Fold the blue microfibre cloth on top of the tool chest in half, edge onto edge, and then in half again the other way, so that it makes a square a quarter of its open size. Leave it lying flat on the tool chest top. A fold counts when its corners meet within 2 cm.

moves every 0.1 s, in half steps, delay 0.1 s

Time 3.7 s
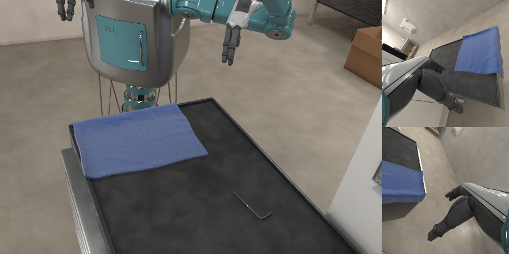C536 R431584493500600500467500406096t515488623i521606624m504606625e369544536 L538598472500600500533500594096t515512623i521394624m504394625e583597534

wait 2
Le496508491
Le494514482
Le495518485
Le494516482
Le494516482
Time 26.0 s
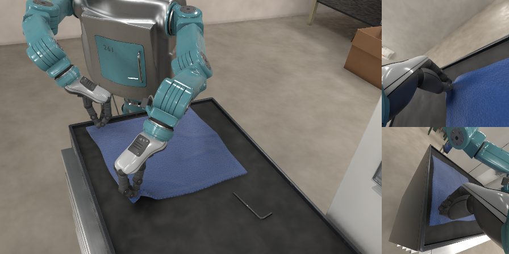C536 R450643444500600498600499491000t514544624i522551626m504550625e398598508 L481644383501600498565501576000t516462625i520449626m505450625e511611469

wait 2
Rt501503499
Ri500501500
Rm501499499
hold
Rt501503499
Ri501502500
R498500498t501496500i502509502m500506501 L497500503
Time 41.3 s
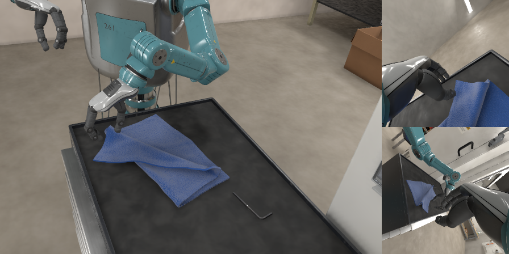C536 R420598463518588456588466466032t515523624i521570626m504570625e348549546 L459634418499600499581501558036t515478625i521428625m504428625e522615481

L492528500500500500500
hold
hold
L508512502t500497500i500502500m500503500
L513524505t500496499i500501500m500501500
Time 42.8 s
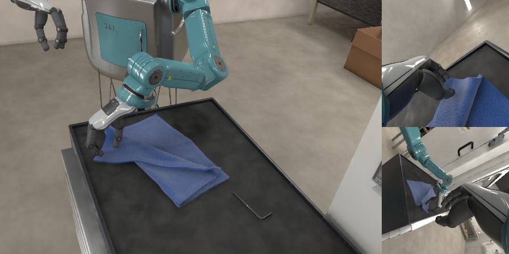C536 R420598463518588456588466466032t515523624i521570626m504570625e348549546 L460646419500600500581501558030t515475624i521431626m504431626e524621484

L500512500
L500508500
L500508500
L500508500
hold
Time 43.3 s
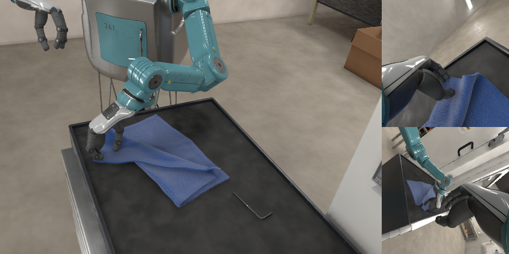C536 R420598463518588456588466466032t515523624i521570626m504570625e348549546 L460648419499600499581501559029t515476624i521431626m504431625e524621484

Lt501499500m501500500
hold
Lt501497500i500503500m500503500
L502508502t500495500i500506500m500505500
L503508503
L503510503t500495500i500506500m500505500
L503510503t501495500i500506500m500505500
L505510503t501495500i500506500m500505500
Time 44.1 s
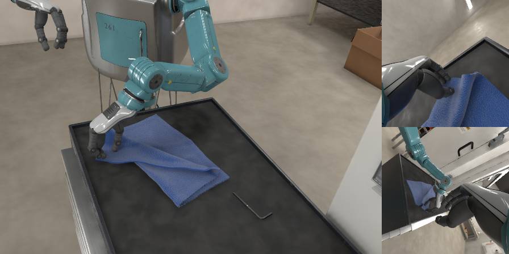C536 R420598463518588456588466466032t515523624i521570626m504570625e348549546 L460648420499600499581501559017t514471625i521439626m504438625e525622484

L505510503t501495500i500506500m500505500
L505510503t500495500i500506500m500505500
L505510503t500495500i500507500m500505500
L505510503t500494500i500507499m500505500
L505510503t500494500i500508498m500505500
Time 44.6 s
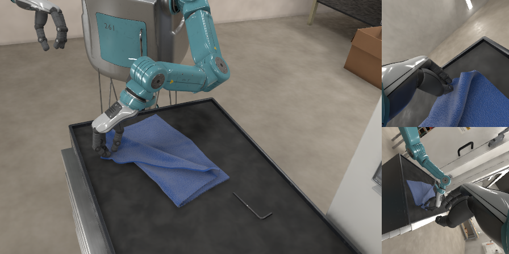C536 R420598463518588456588466466032t515523624i521570626m504570625e348549546 L462648420499600499581501559002t515464625i521448626m504446625e526622485

L503510503t500494499m500505500
Lt500493500m500505500
Lt500493499m500505500
Lt501488496i499507497m500503498
R500502498 Lt502478491i498513494m500506496
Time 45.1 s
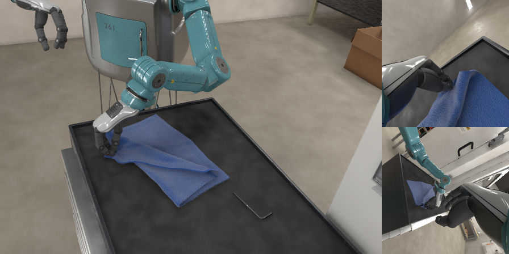C536 R420598463518588456588466466032t515523624i521570626m504570625e348549546 L462648421499600499581501559000t515460625i522452625m504451626e527622485

Lt504471487i497518491m501509495
Lm501508496
Lt506474488
hold
L500500500500500500500
L500496500
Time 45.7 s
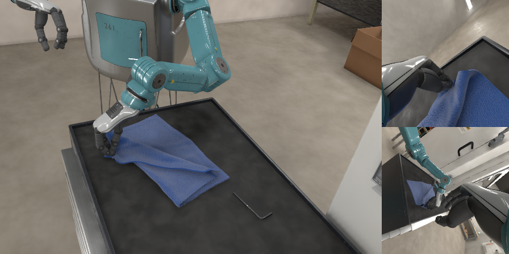C536 R420598463518588456588466466032t515523624i521570626m504570625e348549546 L462648421499600499581501559000t513457624i521453624m505452625e527622485

L500492500
L500482502
L500474500
L500480500
L500490500
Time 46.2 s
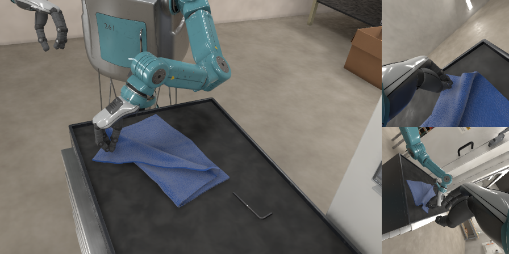C536 R420598463518588456588466466032t515523624i521570626m504570625e348549546 L462643421499600499581501559000t513457624i521453624m505452625e527620484

hold
Lt502500500i500497501m499498500
hold
Lt502498500i499499500
Lt502489496i499506497m500503498
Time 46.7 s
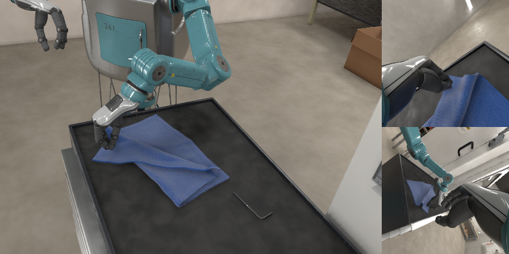C536 R420598463518588456588466466032t515523624i521570626m504570625e348549546 L462643421499600499581501559000t514458624i522450626m504450625e527620484

Lt502493497i500504498m500502499
Lt501498499i500501500m500501500
L498500498500494500500t501501499i500499500m500498500
L497498497502482498500t501510501i500490501m500489501
L497496497502472498500t501519500i501486500m500483501
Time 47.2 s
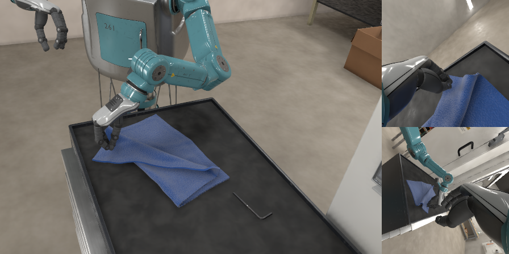C536 R420598463518588456588466466032t515523624i521570626m504570625e348549546 L462643420500600499578501562000t514458624i522449626m504449625e526620484

L495496495502466498500t501521500i500478500m500483500
L495498493502462498500i500484499m500486500
L495498493502462498500t500507500
L495502493502462498500t500502500i499497499
L495502493502462498500
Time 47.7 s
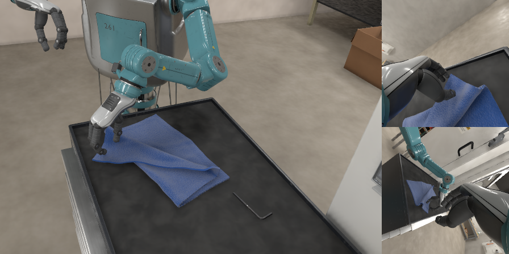C536 R420598463518588456588466466032t515523624i521570626m504570625e348549546 L461642419501600502554498584038t515480624i522427625m504427626e522621483

L495504493502462498500
L497504493502462498500
L497506495502466498500
L497506495502468498500
L497506495500476498500
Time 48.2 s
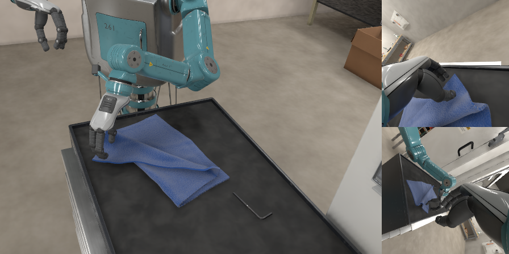C536 R420598463518588456588466466032t515523624i521570626m504570625e348549546 L460643418501600505523495597039t515480624i521426625m504427626e516621483

hold
L500500500500498500500
hold
hold
hold
L499506496500498500500
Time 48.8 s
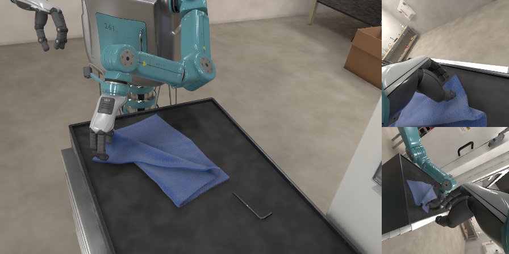C536 R420598463518588456588466466032t515523624i521570626m504570625e348549546 L460644417501600505515495599039t515480624i521426625m504426626e515621482

L498512489500496500500
L498518489
L499522494
L500522500
L500516502
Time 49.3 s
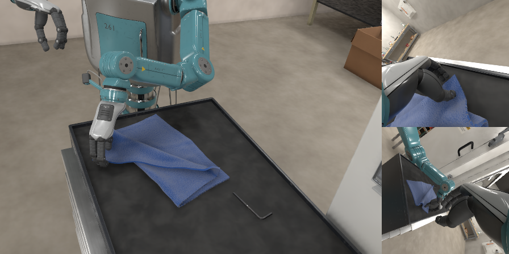C536 R420598463518588456588466466032t515523624i521570626m504570625e348549546 L459648415501600505513495599039t515480624i521426625m504427625e514622483

L500512502
hold
L500510502t501499500
Li500500501
Lt501499501
Lm501499500
hold
Lt500494500i500506500m500505500
L500510502t500493500m500505500
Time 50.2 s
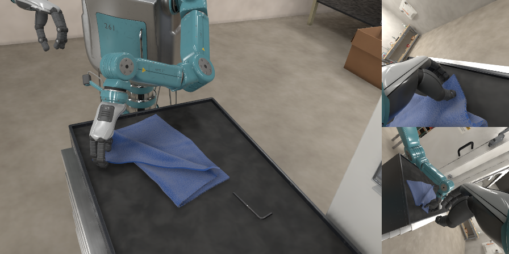C536 R420598463518588456588466466032t515523624i521570626m504570625e348549546 L459648415500600504513496599038t515480625i521427626m505426625e514622483

L500510502500500500500i500506500m500505500
Lt500494500i500507500m500505500
Lt500494499i500507499m500505500
Lt501493499i500507499m500505500
Li500507500m500505500
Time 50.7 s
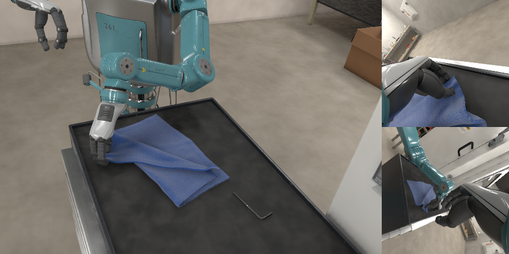C536 R420598463518588456588466466032t515523624i521570626m504570625e348549546 L459648415500600504513496599022t514472625i521436625m504435625e515623483

Lt501495500m500505500
Li500505500m500505500
Lt500495500i500507500m500505500
Lt500494500i500507500m500505500
Lt500494500i500507500m500506500
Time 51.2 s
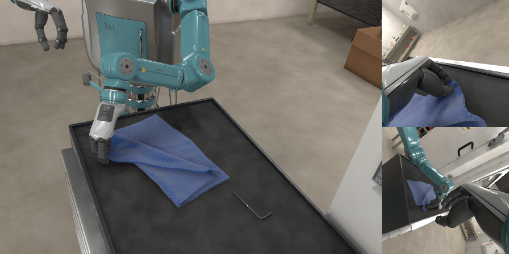C536 R420598463518588456588466466032t515523624i521570626m504570625e348549546 L459648415500600504513496599010t515468625i521443626m504442626e514623483

Lt500497499i500508498m500506499
Lt500499499i500508498m500506499
Lm500506499
L500508500m500505500
Lt501493499m500502499
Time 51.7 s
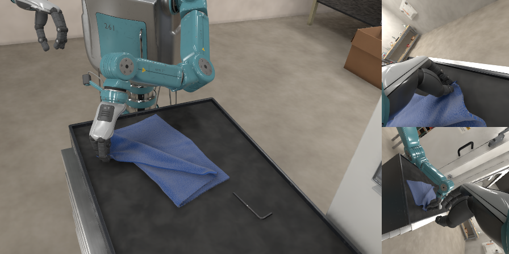C536 R420598463518588456588466466032t515523624i521570626m504570625e348549546 L459648415500600504513496599003t515468625i521451625m504450626e514622483

Lt502483495i499510496m500504497
Lt503473490i498516493m500508495
L502494502500502500500t503470488i497519491m501509495
L507480508500506498500
L511462515498510498500m501508496
L518448522498514500500
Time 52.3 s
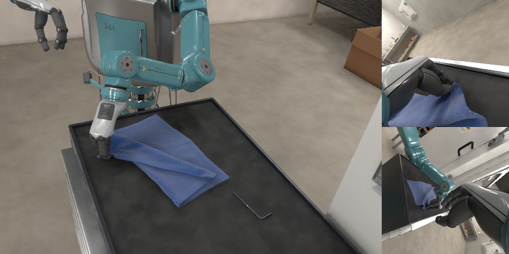C536 R420598462518588457588466466032t515523624i521570626m504570625e348549546 L460645416501600504516496599000t516466625i522451625m505451625e516622483

L524442532498520500500
L534442544496526499500t503471488m501508496
L539452555496530499500
L542464564497534497500
L539482568497536497500
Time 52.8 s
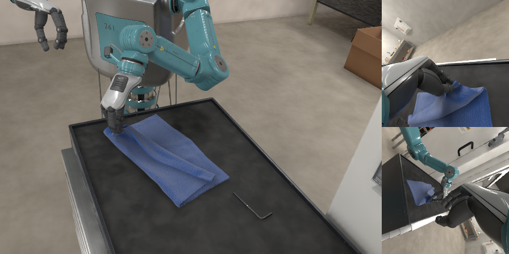C536 R420598463518588456588466466032t515523624i521570626m504570625e348549546 L468631428502600499537500593000t516465625i522451625m506452625e530620485

L537496567496538499500
L531510564496538501500
L524522558498534502500
L518528551498528500500
L514530542498524500500
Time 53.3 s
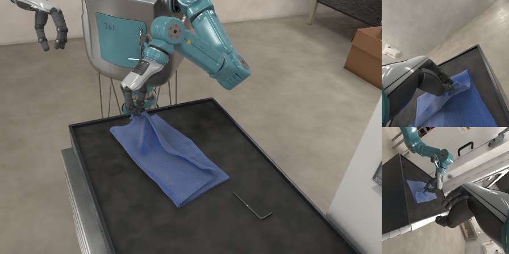C536 R420598463518588456588466466032t515523624i521570626m504570625e348549546 L477632444501600494565504576000t517465625i522451625m506452625e547624495

L509524526500516500500
L504512511
hold
hold
L500500500
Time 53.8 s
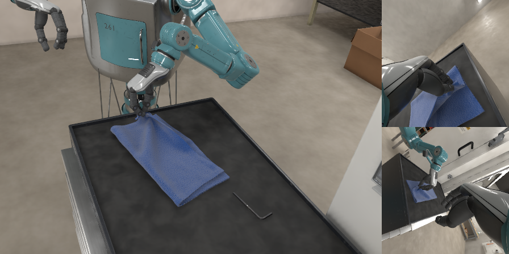C536 R420598463518588456588466466032t515523624i521570626m504570625e348549546 L478636449501600493572504569000t517465625i522451625m506452625e551625498

hold
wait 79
L507508514500502502500
L514516530498504502500
L517524536498506502500
L515530534
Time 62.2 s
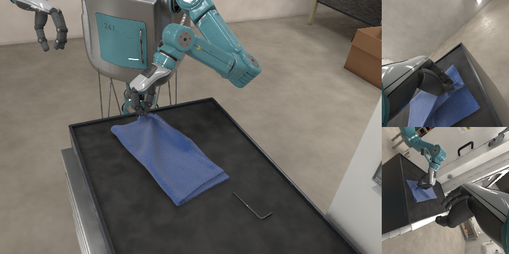C536 R420598463518588456588466466032t515523624i521570626m504570625e348549546 L480638453500600492573505568000t517465625i522451625m506453625e556625503

L511532523502502500500
L507528514502502500500
L503518507
hold
hold
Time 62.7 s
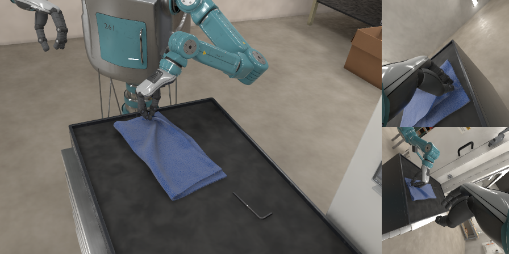C536 R420598463518588456588466466032t515523624i521570626m504570625e348549546 L482645457499600493574506567000t517465625i522451625m506453625e560626508

L500500500500500500500
Lm499507496
Lt500481493i498509496m499499499
L502502500t499499498i499490500m499486500
L505500503t499513499i499479501m500476501
L507496506t499517500i499478500m500481500
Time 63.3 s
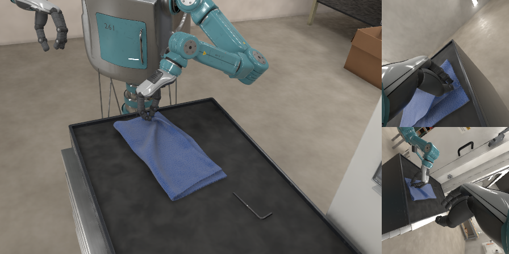C536 R420598463518588456588466466032t515523624i521570626m504570625e348549546 L483645458499600493575505566010t516466624i522442626m504440625e560626508

L509492506i499481499m500486500
L512488509t499506500i500492499m500494500
L517476508500494500500t500501500i500499499
L519464506500490500500i500501500
L516454499500484500500
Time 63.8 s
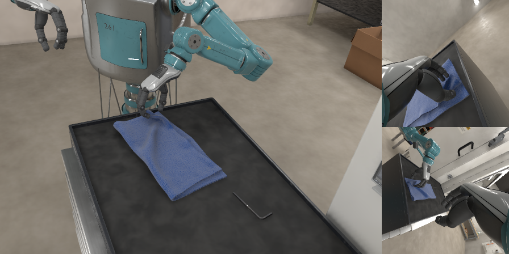C536 R420598463518588456588466466032t515523624i521570626m504570625e348549546 L487640460499600492572506569039t515480624i521426625m504426625e564622509

L511450494500482500500
L508456490500482500500
L506466491500486500500
L503480495500492500500
hold
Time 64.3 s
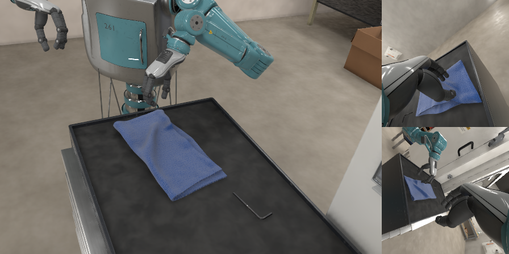C536 R420598463518588456588466466032t515523624i521570626m504570625e348549546 L489629458500600492562506578039t515480624i521426625m504426625e562619505

L500500500
hold
L503500497500498500500
L510498480502488498500
L521494459504474499500
L531492441504462499500
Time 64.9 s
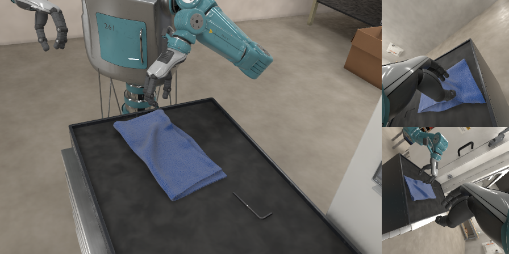C536 R420598463518588456588466466032t515523624i521570626m504570625e348549546 L491629453501600494554504584039t515480624i521426625m504426625e560618503

L538492428504454499500
L544492419504450501500
L547494414504446501500
L547496412504442499500
L548498410506442501500
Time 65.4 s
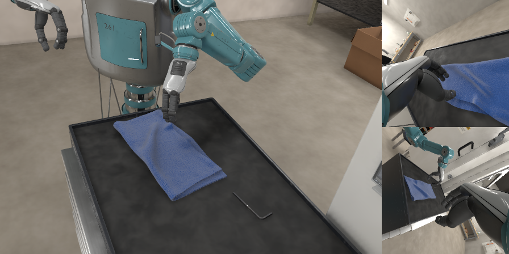C536 R420598463518588456588466466032t515523624i521570626m504570625e348549546 L503627432503600500509499600039t515480624i521426625m504426625e552617495

L548504410504444501500
L550508410504444501500
L549514412503444503500
L547522416502446502500
L540538429500454502500
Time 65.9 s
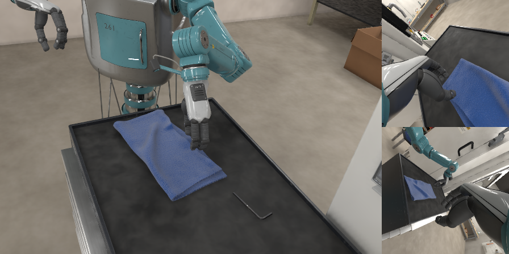C536 R420598463518588456588466466032t515523624i521570626m504570625e348549546 L515630408498600506459493591038t515480624i521426625m504426625e539612485

L530552445500464500500
L519556467500478500500
L509548486498490500500
L503530495
hold
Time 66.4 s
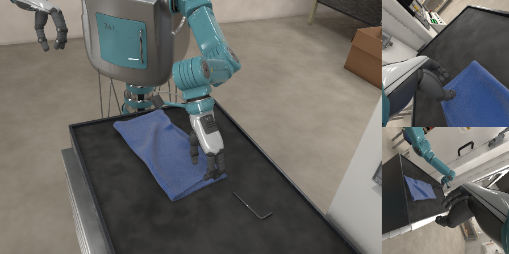C536 R420598463518588456588466466032t515523624i521570626m504570625e348549546 L520642400496600506443493582038t515480624i521426625m504426625e533613483

hold
hold
L500502500t500502500i500499500m500499500
L503512497500496500500
L504522493
L501526494500498500500
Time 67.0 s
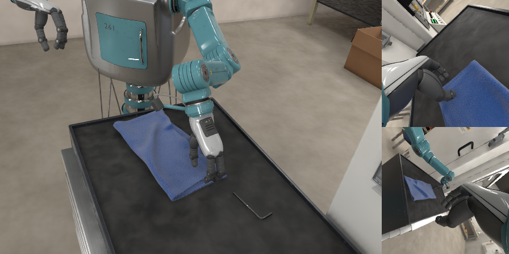C536 R420598463518588456588466466032t515523624i521570626m504570625e348549546 L520644400496600506441493581041t515481624i521426625m504426625e532614483

L498524498
L498518500
L500512502
L500510502
hold
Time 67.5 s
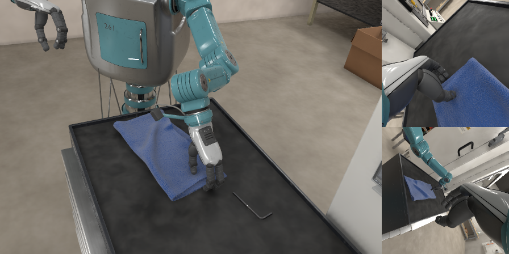C536 R420598463518588456588466466032t515523624i521570626m504570625e348549546 L520648399496600505441493581041t515481624i521425625m504425625e532616484

hold
Lt500496500i500504500m500505500
hold
Lt500496500
Lt500496500i500504500m500505500
hold
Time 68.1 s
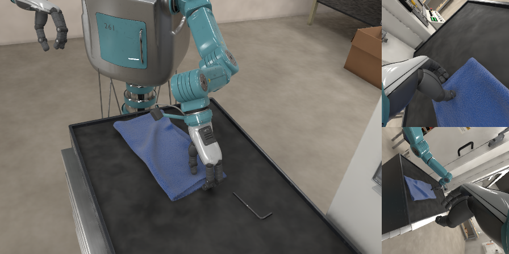C536 R420598463518588456588466466032t515523624i521570626m504570625e348549546 L519648399496600505441493581035t514480624i521429625m504431625e532616483

Lt501496500i500504500m500505500
L502510500500498500500t501495500i500504500m500505500
Li500504500m500505500
L502508500t501499500i500504500m500505500
Li500504500m500505500
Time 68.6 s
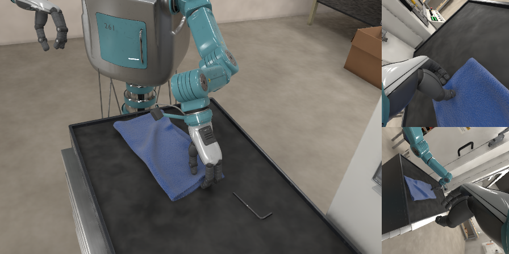C536 R420598463518588456588466466032t515523624i521570626m504570625e348549546 L519648399495600506441493580027t514479624i521435625m504439625e532616483

Li500504500m500505500
Li500504500m500505500
Li500504500m500505500
Li500504500m500505500
Li500504500m500506500
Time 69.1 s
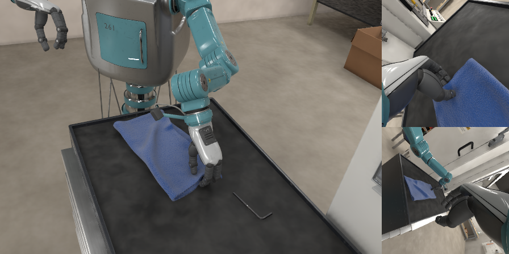C536 R420598463518588456588466466032t515523624i521570626m504570625e348549546 L520648399495600505441493580021t515479624i521440625m504446626e532616483

L502510500i500505500m500506500
Li500505500m500506499
Li500505500
Li500505500
Li500506500
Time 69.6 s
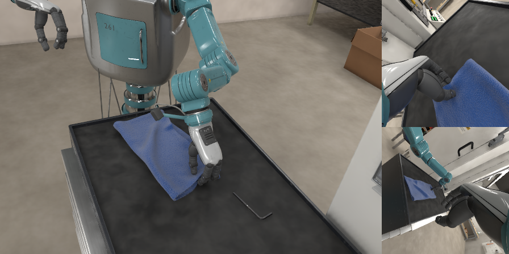C536 R420598463518588456588466466032t515523624i521570626m504570625e348549546 L520648399495600505441493580015t515479624i521447626m504453625e532616484

L500508500i500506499
Lt501490499m500502499
Lt502480496i499509496m500505498
Lt503471492i498514493m501508496
L502510498t503472491i498515493m501508496
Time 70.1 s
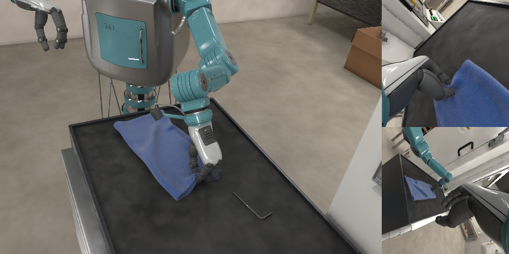C536 R420598463518588456588466466032t515523624i521570626m504570625e348549546 L519648399495600506441493580002t515472623i521454624m505455624e532616483

hold
hold
Lt503473491i497514492
Lm501505497
L500502498500500500500
